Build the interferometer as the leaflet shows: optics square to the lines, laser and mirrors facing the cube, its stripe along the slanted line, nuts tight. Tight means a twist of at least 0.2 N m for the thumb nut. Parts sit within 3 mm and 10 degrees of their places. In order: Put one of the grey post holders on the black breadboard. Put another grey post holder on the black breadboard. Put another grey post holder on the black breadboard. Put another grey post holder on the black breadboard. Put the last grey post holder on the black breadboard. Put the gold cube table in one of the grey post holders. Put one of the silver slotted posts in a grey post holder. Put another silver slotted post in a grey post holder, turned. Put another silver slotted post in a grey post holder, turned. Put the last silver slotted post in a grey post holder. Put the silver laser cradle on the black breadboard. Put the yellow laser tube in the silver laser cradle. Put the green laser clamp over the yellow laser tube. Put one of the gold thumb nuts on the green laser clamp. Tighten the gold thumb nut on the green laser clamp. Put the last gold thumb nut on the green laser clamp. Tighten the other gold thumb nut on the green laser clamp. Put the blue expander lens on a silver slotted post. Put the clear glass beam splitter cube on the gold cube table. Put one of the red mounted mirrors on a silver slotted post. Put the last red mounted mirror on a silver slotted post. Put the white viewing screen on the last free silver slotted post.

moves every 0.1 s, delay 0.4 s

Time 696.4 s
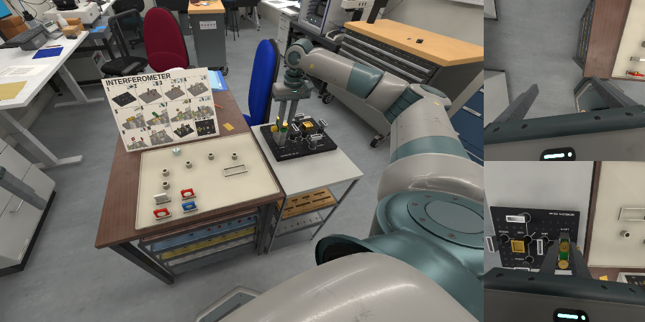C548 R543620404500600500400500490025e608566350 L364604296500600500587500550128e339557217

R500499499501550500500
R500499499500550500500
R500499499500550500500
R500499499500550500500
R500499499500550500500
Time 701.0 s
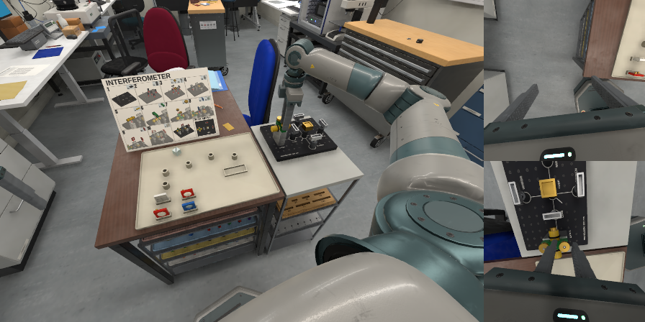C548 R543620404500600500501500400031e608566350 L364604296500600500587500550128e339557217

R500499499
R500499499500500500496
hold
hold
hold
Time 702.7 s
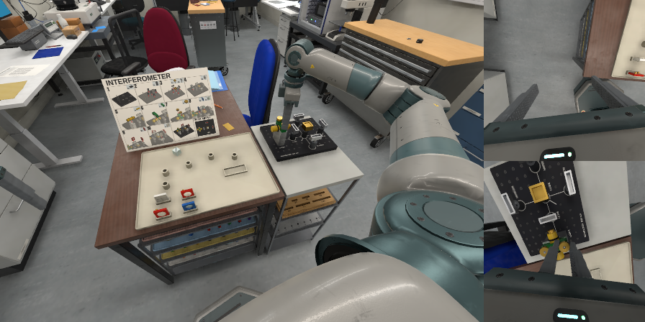C548 R543620404500600500477500403025e608567350 L364604296500600500587500550128e339557218

R500499499501550500500
R500499499501550500500
R500499499500550500500
R500499499500550500500
R500499499500550500500
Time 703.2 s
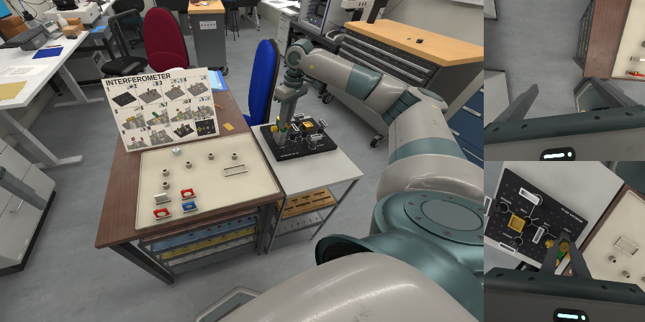C548 R543620404500600500417500444025e608568350 L364604296500600500587500550128e339557217

R500499499500550500500
R500499499500550500500
R500499499500550500500
R500499499501550500500
R500499499500550500500
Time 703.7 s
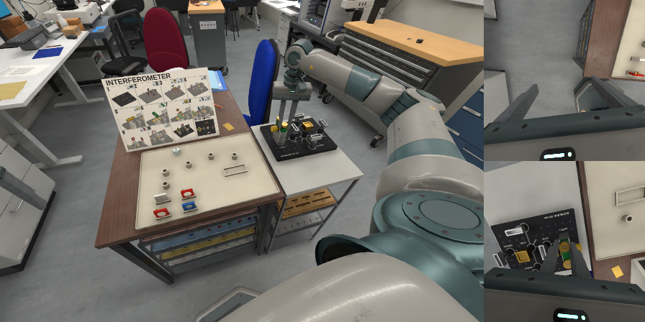C548 R543620404500600500403500523025e607569350 L364604296500600500587500550128e339557217

R500499499500550500500
R500499499500550500500
R500499499500550500500
R500499499500547500500
R500499499500532500500
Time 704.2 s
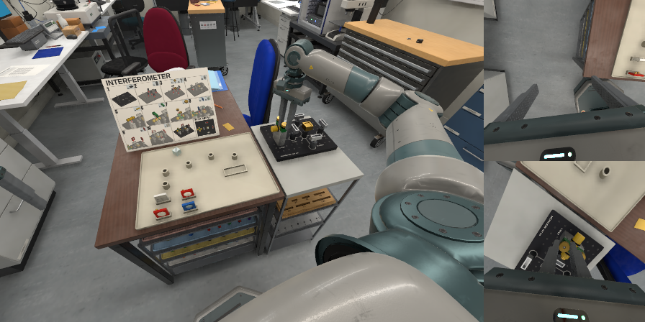C548 R543620404500600500438500578025e607570350 L364604296500600500587500550128e339557217

R500499499500516500500
R500499499500505500500
hold
hold
R500499499500500500515
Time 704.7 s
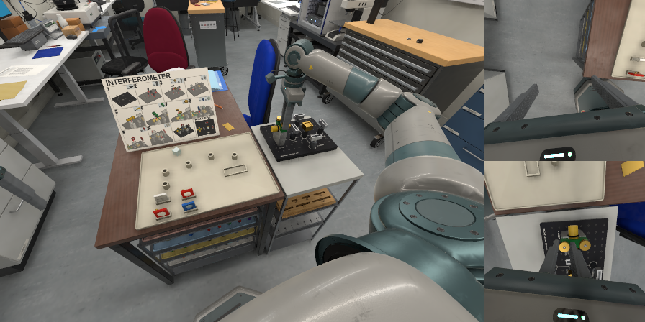C548 R543620404500600500497500600025e606571350 L364604296500600500587500550128e339557217

hold
hold
hold
hold
R500499499500495500500
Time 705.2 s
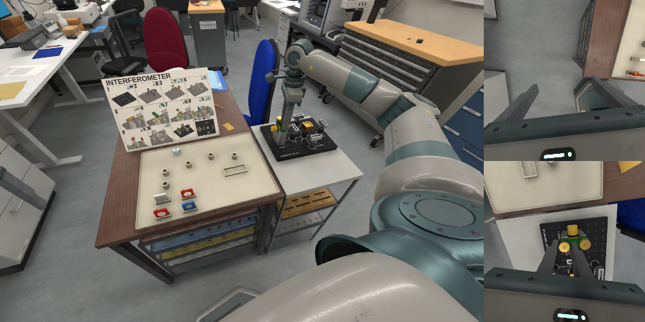C548 R543620404500600500499500600040e606571350 L364604296500600500587500550128e339557217

R500499499500477500500
R500499499500458500500
R501498499500444500500
R501498499500439500500
R501499499500437500500
R500499499500437500500
R500499499500437500500
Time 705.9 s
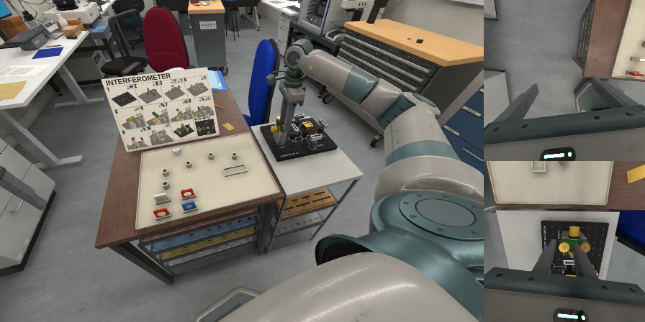C548 R543620404500600500477500597040e606571351 L364604296500600500587500550128e339557217

R500498499500438500500
R501499499500438500500
R501499499500437500500
R500499498500437501500
R500499499500437501500
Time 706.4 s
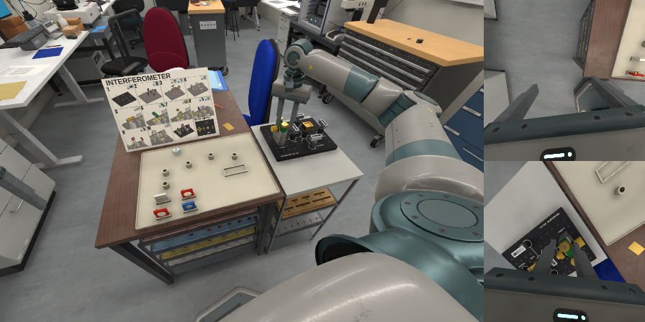C548 R543620404501600500408501540040e606570351 L364604296500600500587500550128e339557217

R500499499500438500500
R500499499500437500500
R500499499500437500500
R500499499500437500500
R500499499500445500500
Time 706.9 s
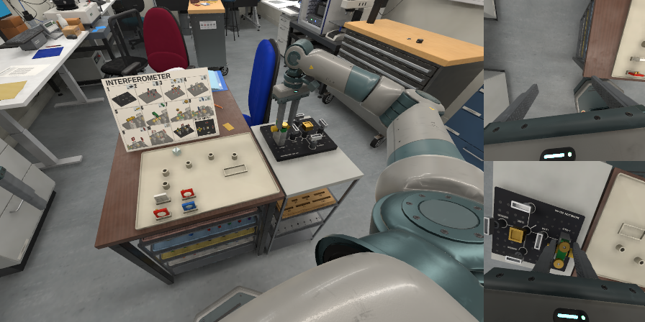C548 R543620404500600500413500450040e607569350 L364604296500600500587500550128e339557217

R500498499500464500500
hold
hold
R500499498
hold
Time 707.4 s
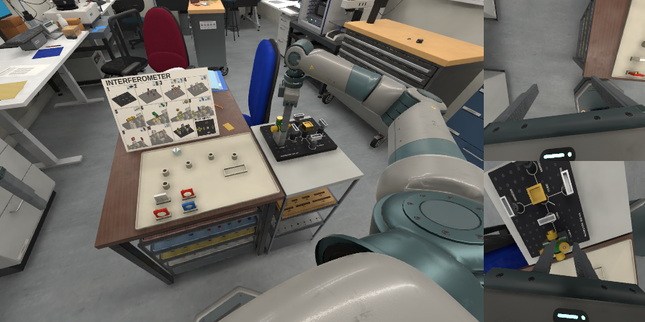C548 R543620404500600500487500401040e607568350 L364604296500600500587500550128e339557217

hold
R500499499
hold
hold
R500499499500500500496
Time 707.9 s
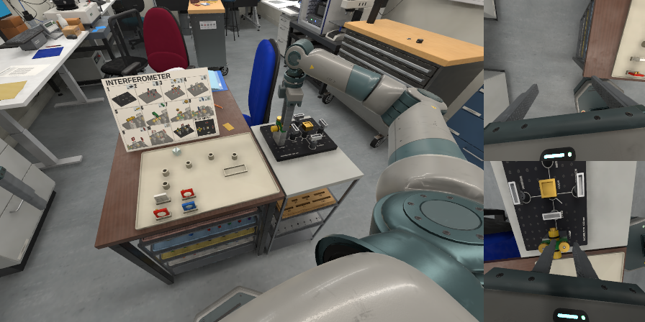C548 R543620404500600500501500400040e608568350 L364604296500600500587500550128e339557217

hold
R500499499500500500496
hold
R500499499500500500496
hold
R500499499501500500496
hold
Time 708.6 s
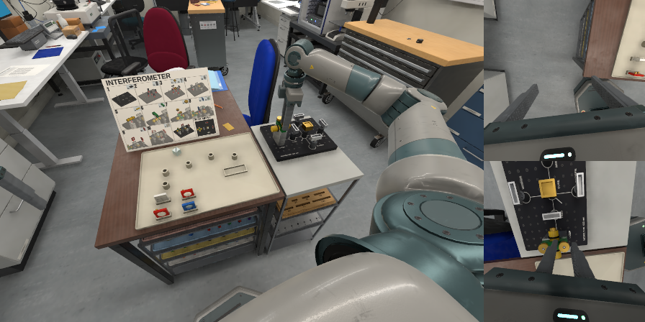C548 R543620404500600500501500400032e607568350 L364604296500600500587500550128e339557217

R500499499500500500496
hold
hold
hold
hold
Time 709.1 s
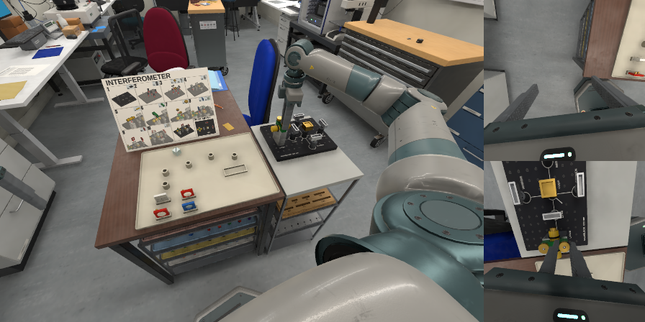C548 R543620404500600501501501400026e608568350 L364604296500600500587500550128e339557217

R500499499500500500506
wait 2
R500499499500506500500
R500499499500521500500
R500499499500537500500
R500499499500546500500
R500499499500549500500
R500499499501550500500
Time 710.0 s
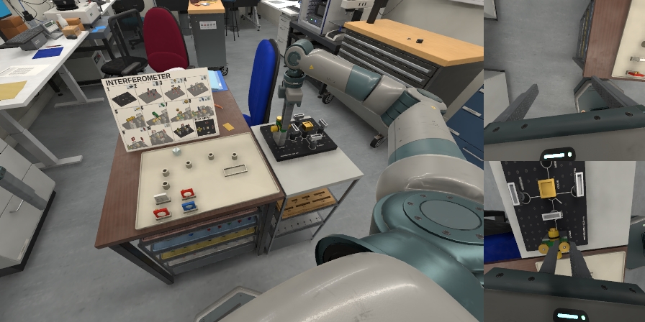C548 R543620404500600500493500400025e607568350 L364604296500600500587500550128e339557217

R500499499501550500500
R500499499501550500500
R500499499500550500500
R500499499500550500500
R500499499500550500500
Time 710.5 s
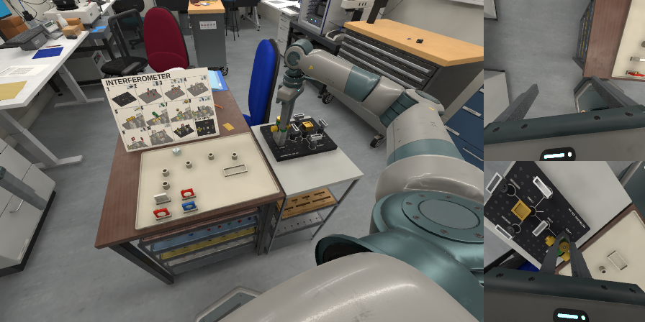C548 R543620404500600500430500429025e607570350 L364604296500600500587500550128e339557217

R500499499501550500500
R500499499501551500500
R500499499501550500500
R500499499500550500500
R500499499500550500500
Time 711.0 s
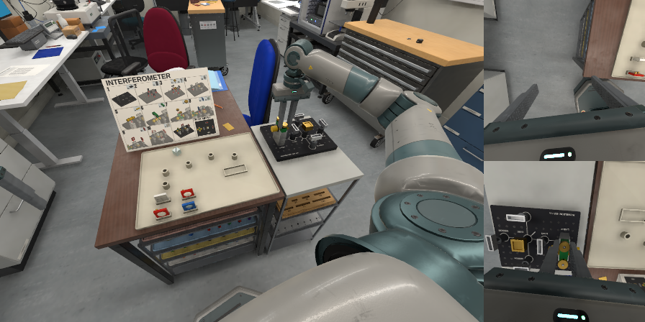C548 R543620404500600500400500496025e606571351 L364604296500600500587500550128e339557217

R500499499500550500500
R500499499500550500500
R500499499500550500500
R500499499500550500500
R500499499500550500500
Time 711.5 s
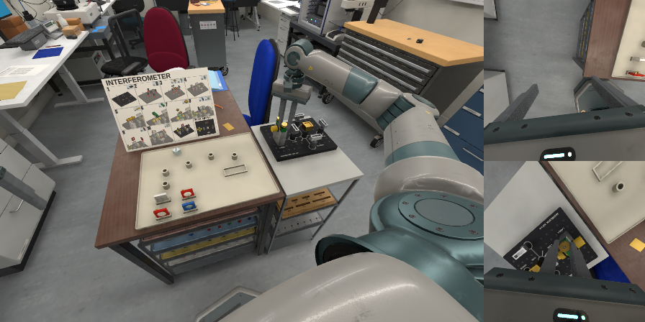C548 R543620404500600500419500559025e606572350 L364604296500600500587500550128e339557217

R500499499500544500500
R500499499500529500500
hold
hold
hold
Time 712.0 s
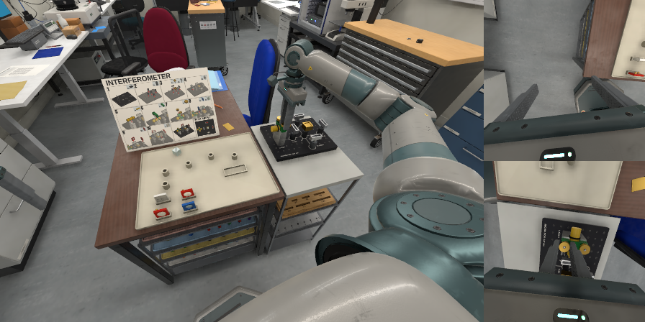C548 R543620404500600500481500598025e605573351 L364604296500600500587500550128e339557217

hold
R500499499500500500514
hold
hold
hold
hold
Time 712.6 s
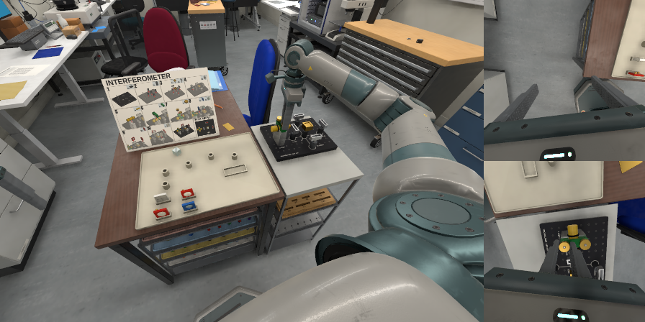C548 R543620404500600500499500600025e605574350 L364604296500600500587500550128e339557218

R500499499500492500500
R500499499500473500500
R501499499500454500500
R501498499500442500500
R501498499500439500500
R500499498500438500500
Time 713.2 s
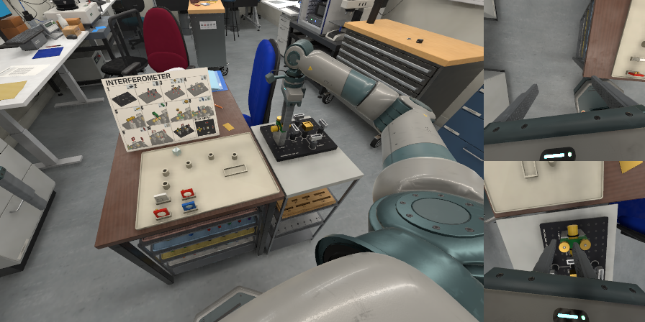C548 R543620404500600500497500600039e605574351 L364604296500600500587500550128e339557217

R500499498500437500500
R500499499500437500500
R500499499500437500500
R500499499500437500500
R500499499500437500500
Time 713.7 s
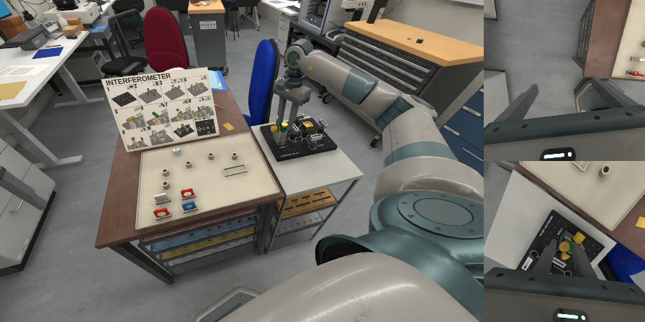C548 R543620404501600500427501568039e606573351 L364604296500600500587500550128e339557217

R499499499500438501500
R500499499500438501500
R500499499500438500500
R500499499500437500500
R500498500500437500500
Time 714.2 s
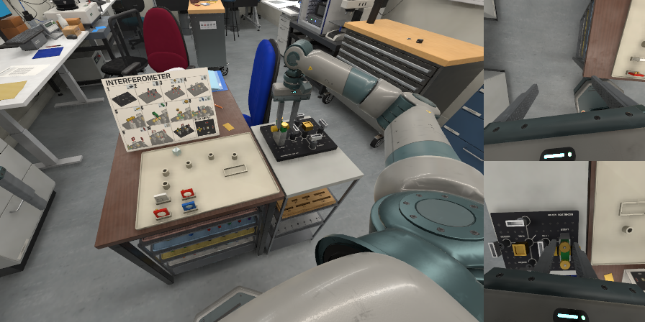C548 R543620404501600500402501481039e606571350 L364604296500600500587500550128e339557217

R500498500500437500500
R500498500500449500500
R500499499500468500500
hold
hold
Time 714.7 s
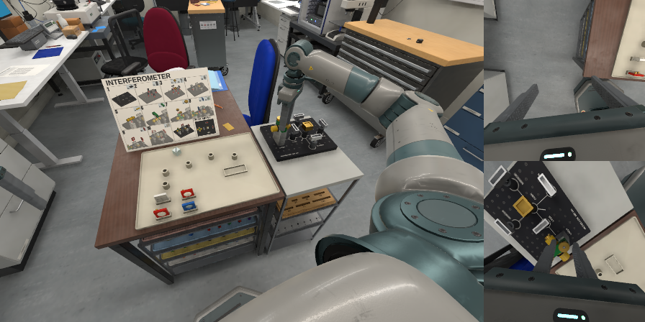C548 R543620404500600500456500410039e607570350 L364604296500600500587500550128e339557217

hold
R501499498
hold
hold
R500499499
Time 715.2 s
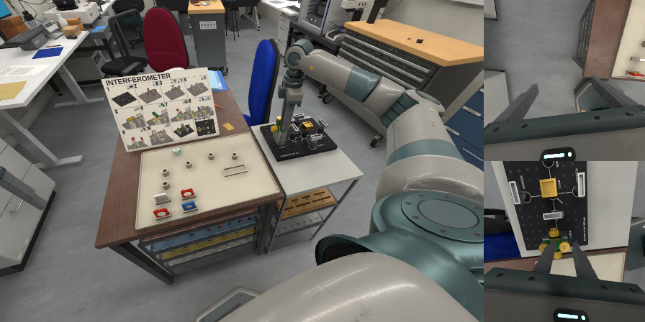C548 R543620404500600500502500400039e607570350 L364604296500600500587500550128e339557217

hold
R500499499500500500496
R500499499
R500499499500500500496
R500499499500500500496
R500499499500500500496
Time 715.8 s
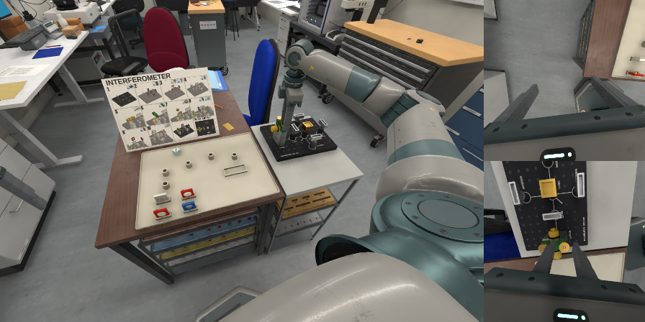C548 R543620404500600500502500400039e607570350 L364604296500600500587500550128e339557217

R500499499501500500496
R500499499501500500496
R500499499500500500496
hold
R500499499500500500496
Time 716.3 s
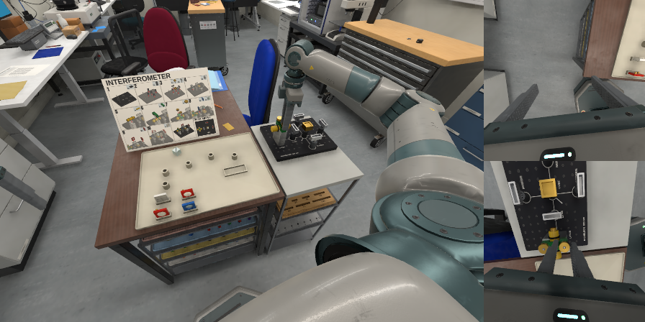C548 R543620404500600500502500400027e607570350 L364604296500600500587500550128e339557217

hold
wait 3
R500499499500509500500
R500499499500525500506
R500499499500540500500
R500499499501547500500
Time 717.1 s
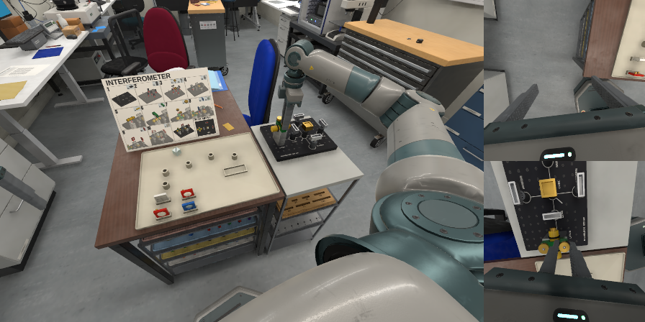C548 R543620404500600500502500400025e607570350 L364604296500600500587500550128e339557217

R500499499501549500500
R500499499501550500500
R500499499500550500500
R500499499500550500500
R500499499500550500500
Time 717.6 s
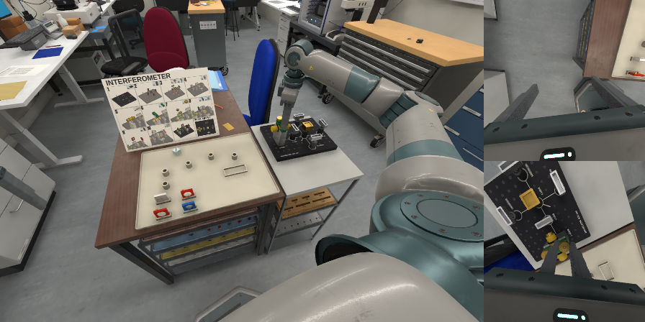C548 R543620404500600500458501409025e607570350 L364604296500600500587500550128e339557217

R500499499501550500500
R500499499501550500500
R500499499501550500500
R500499499500550500500
R500499499500550500500
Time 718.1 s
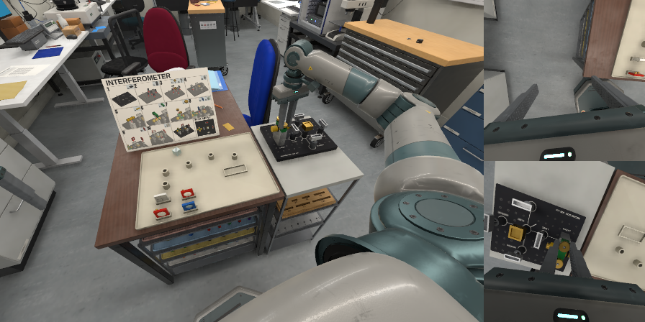C548 R543620404501600500407501462025e606572350 L364604296500600500587500550128e339557217

R500499499500550500500
R500499499500550500500
R500499499500550500500
R500499499501550500500
R500499499501551500500
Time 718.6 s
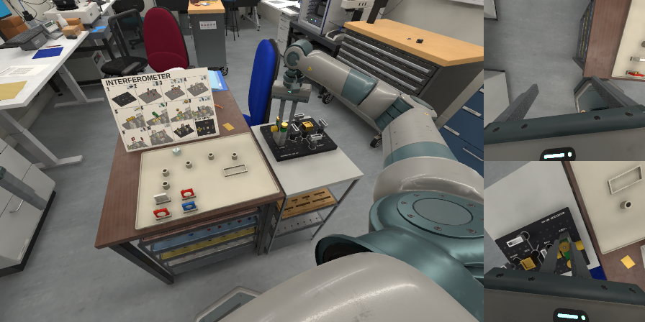C548 R543620404501600500409501542025e605573351 L364604296500600500587500550128e339557217

R500499499501551500500
R500499499500550500500
R500499499500541500500
R500499499500525500500
hold
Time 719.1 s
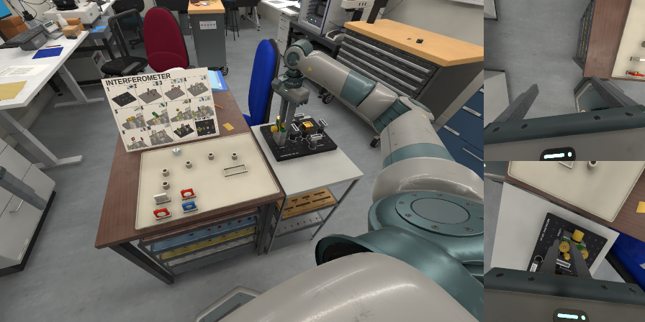C548 R543620404501600500456500590025e605575351 L364604296500600500587500550128e339557217

hold
hold
hold
R500499499500500500515
hold
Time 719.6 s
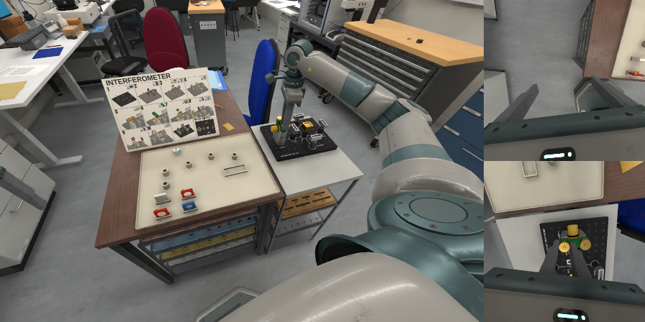C548 R543620404501600500498500600025e605576350 L364604296500600500587500550128e339557217

hold
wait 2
R500499499500489500500
R500499499500469500500
R501499499500451500500
R501499499500441500500
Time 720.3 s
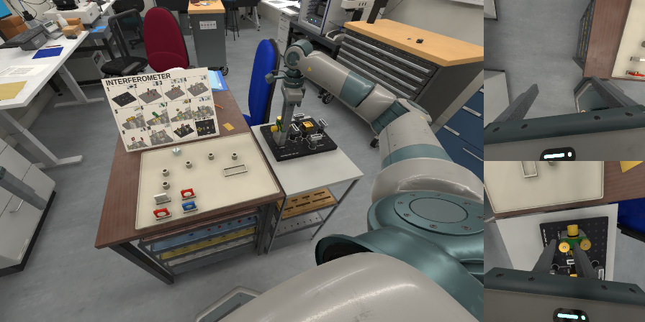C548 R543620404501600500499500600040e605576351 L364604296500600500587500550128e339557217

R501499499500438500500
R500499499500437500500
R500499499500437500500
R500498499501437500500
R501498499501438500500
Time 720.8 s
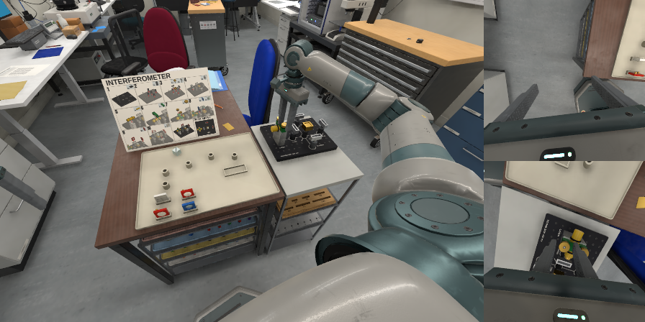C548 R543620404501600500446501584040e605575351 L364604296500600500587500550128e339557217

R501498499500438500500
R500499499500437500500
R499499500500437500500
R499499499500437500500
R500499499500438500500
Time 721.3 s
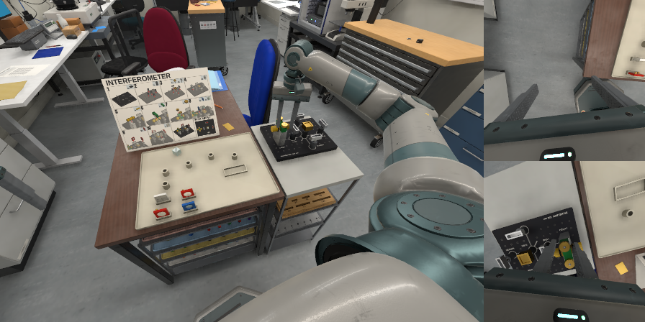C548 R543620404501600501400501506040e606573350 L364604296500600500587500550128e339557217

R500499499500438500500
R500499499500437500500
R500499499500438500500
R500499499500452500500
R501499499500472500500
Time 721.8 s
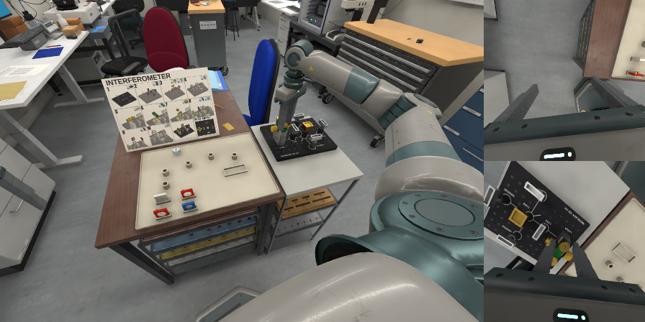C548 R543620404500600501436501423040e607572350 L364604296500600500587500550128e339557217

hold
hold
hold
R500499499500501500496
hold
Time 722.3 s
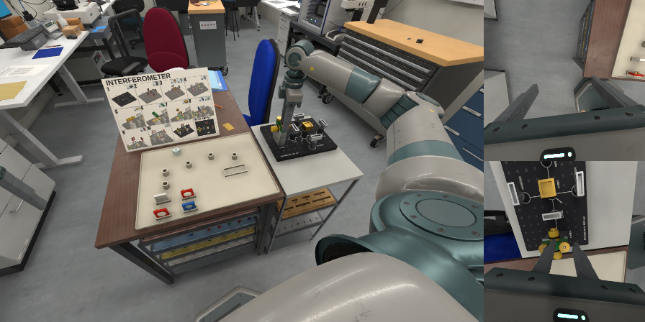C548 R543620404499600501501501400040e607571350 L364604296500600500587500550128e339557217

R500499499500500500496
R500499499500500500500
R500499499500500500496
hold
R500498499500500500496
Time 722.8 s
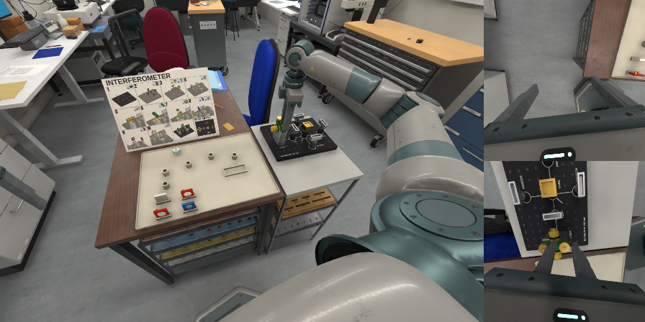C548 R543620404499600501501501400033e607571350 L364604296500600500587500550128e339557217

hold
R500498499500500500496
hold
R500498499500500500496
hold
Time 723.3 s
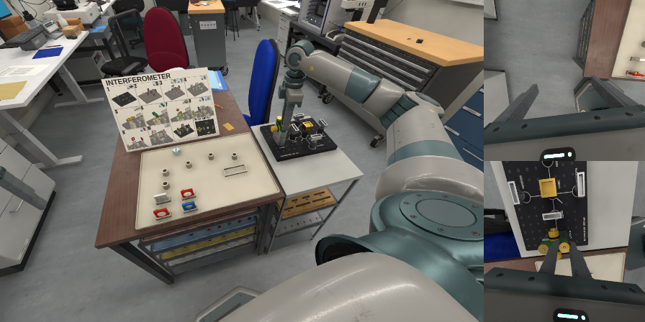C548 R543620404499600500502500400026e607571350 L364604296500600500587500550128e339557218

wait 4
R500498499500505500500
R500498499500520500500
R500498499500535500500
R500498499501546500500
R500499499501549500500
R500499499501550500500
R500499499500550500500
R500499499500550500500
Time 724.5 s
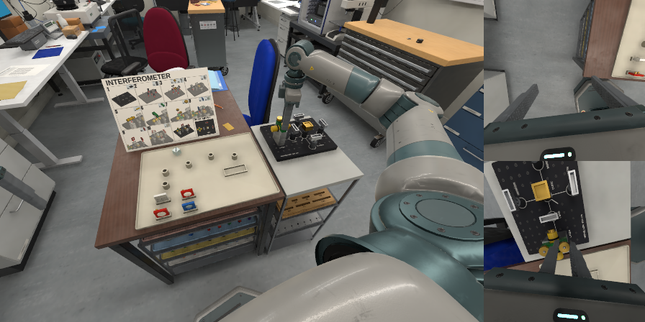C548 R543620404499600500483500402025e607571350 L364604296500600500587500550128e339557217

R500499499500550500500
R500499499500550500500
R500499499500550500500
R500499499501550500500
R500499499501550500500
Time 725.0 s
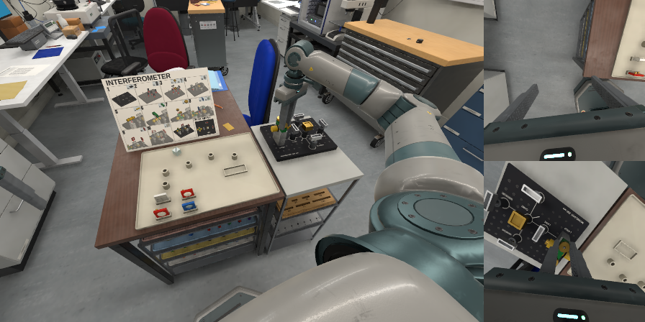C548 R543620404500600501421500439025e607572350 L364604296500600500587500550128e339557217

R500499499500550500500
R500499499500550500500
R500499499500550500500
R500499499500550500500
R500499499500550500500
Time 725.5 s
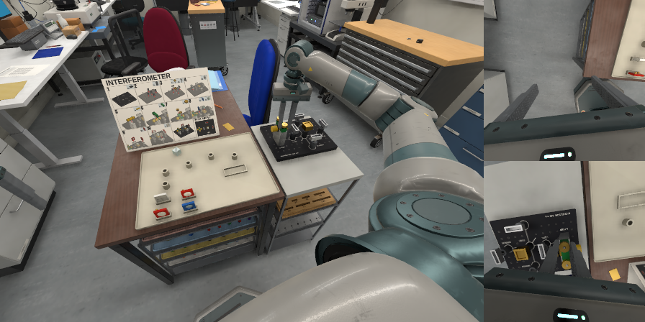C548 R543620404500600501400500509025e606574350 L364604296500600500587500550128e339557217

R500499499500550500500
R500499499500550500500
R500499499500550500500
R500499499500546500500
R500498499500531500500
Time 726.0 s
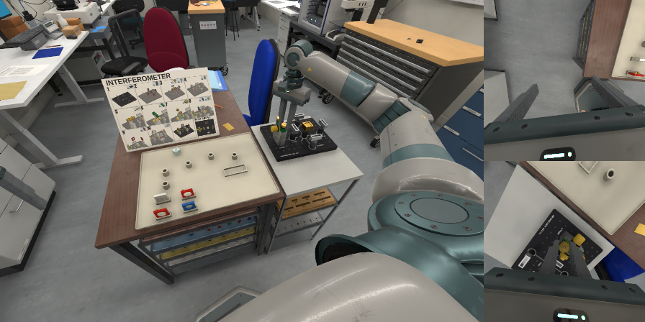C548 R543620404501600500433500574025e605575350 L364604296500600500587500550128e339557217

hold
hold
hold
hold
R500499499500500500515
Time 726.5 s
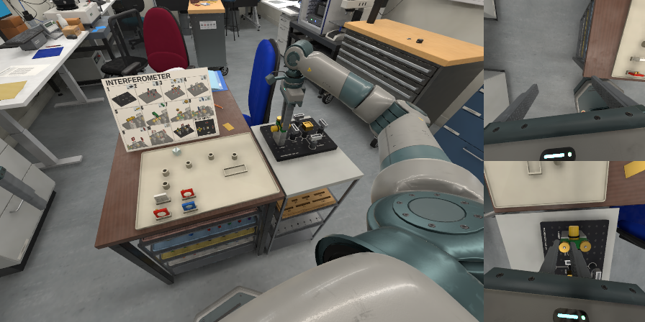C548 R543620404501600500495500600025e604577350 L364604296500600500587500550128e339557217

hold
hold
hold
hold
R500499499500494500500
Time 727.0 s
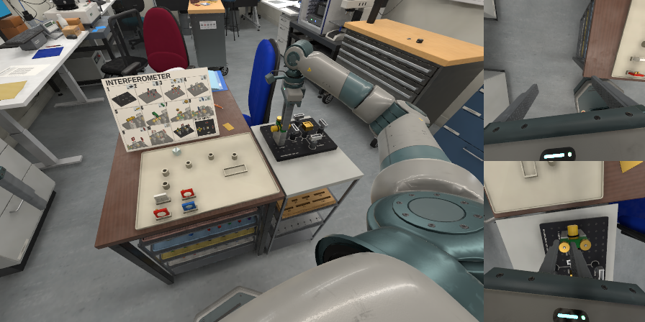C548 R543620404501600500499500600040e604577350 L364604296500600500587500550128e339557217

R500499499500475500500
R501499499500456500500
R501499499500443500500
R501499499500439500500
R500498499500437500500
R500498499500437500500
R500499498500437500500
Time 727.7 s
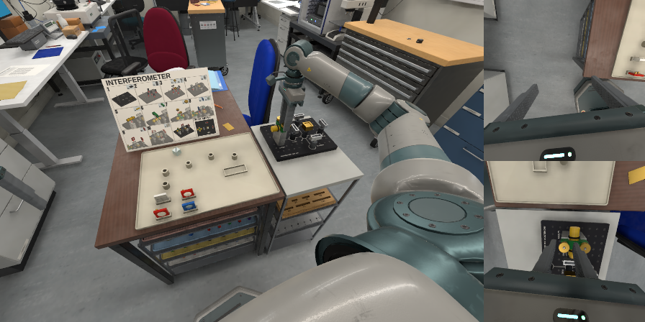C548 R543620404501600500475501597040e604576351 L364604296500600500587500550128e339557217

R501499498500438500500
R501499499500437500500
R501498500500437501500
R500498500500437501500
R500499499500438500500
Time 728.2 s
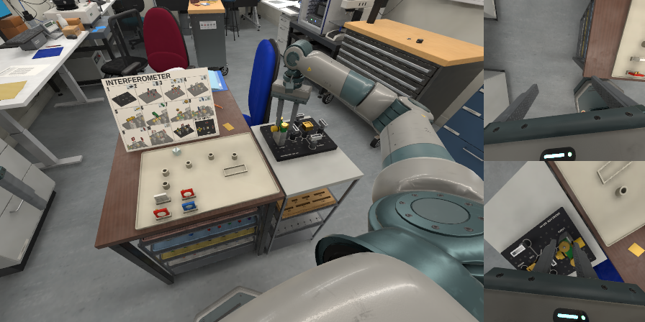C548 R543620404501600500405501530040e605574350 L364604296500600500587500550128e339557217

R499499499500438500500
R499499499500437500500
R500499499500437500500
R500499498500437500500
R500499498500447500500
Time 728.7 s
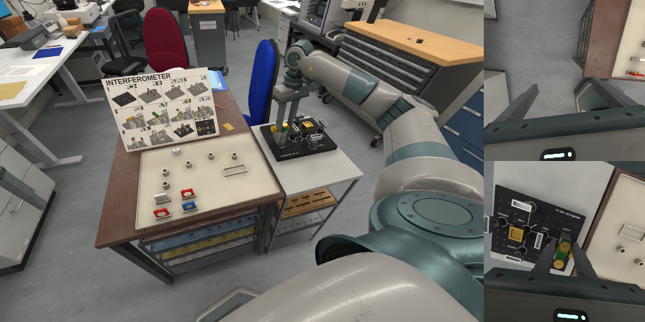C548 R543620404500600500414500449040e606573350 L364604296500600500587500550128e339557217

R500499499500466500500
hold
R501499500
hold
hold
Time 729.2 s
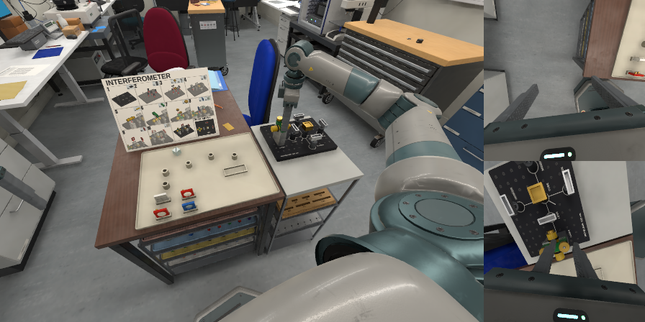C548 R543620404500600501488501401040e607571350 L364604296500600500587500550128e339557217

hold
R500499499500500500496
hold
hold
R500499499500500500496
hold
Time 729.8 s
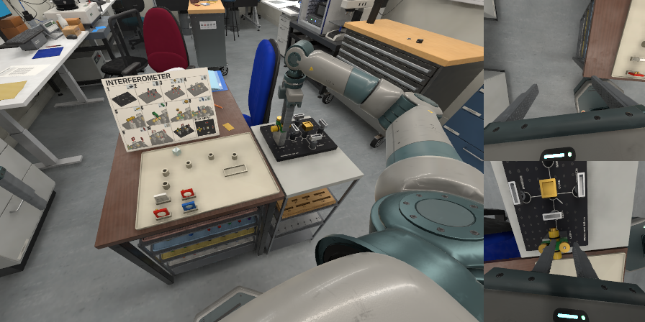C548 R543620404500600500502500400040e607571350 L364604296500600500587500550128e339557217

R500498499500500500496
hold
R500499499500500501496
hold
R500499499501501500496
